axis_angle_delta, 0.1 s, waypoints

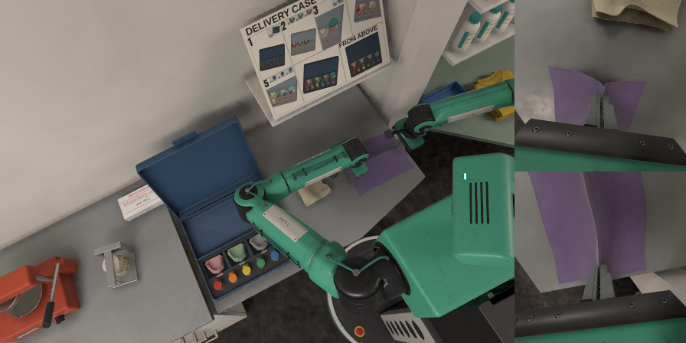R 446 -197 50, 5 14 -99, 100 0 5, 2. L 449 -11 50, 5 -14 -99, 100 0 5, 2. Base. Camera 55 383 1365, 39 -5 -92, -43 -89 -14

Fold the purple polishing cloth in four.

right position: 2.1 0.8 3.0; rotation: -0.03 -1.00 0.03 2.0; gripper: 0.1
left position: 2.0 0.8 3.0; rotation: 0.16 -0.99 0.00 1.8; gripper: 0.2
base: 0.0 -0.1 0.0
